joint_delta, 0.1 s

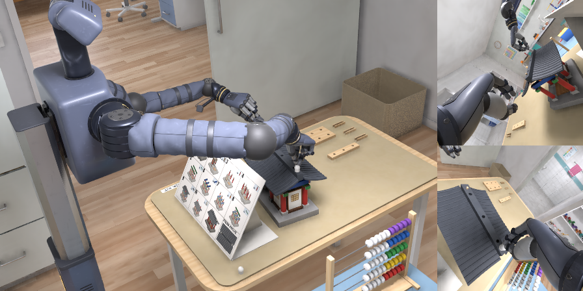R joints 85 40 -110 86 63 -36 42, 631 -160 261, -2 -2 -100, 93 36 -2, 0, tips 17 46 122, 25 52 125, 7 49 124, -10 40 64, -21 39 57. L joints 39 22 -21 54 101 -62 -103, 675 174 248, 45 -45 -77, -10 83 -55, 16, tips 15 -31 125, 24 -62 125, 6 -62 125, -10 -41 66, -22 -39 60. Torso joints 863. Base. Camera -219 -1291 1263, 38 75 -55, 86 -50 -9

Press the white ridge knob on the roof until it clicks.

R498499500498498502501504t499491502i499505501m499507502r500500502l500500502 L500500500500500500500501t500500500i500500500m500500500r500500500l500500500 B500500500
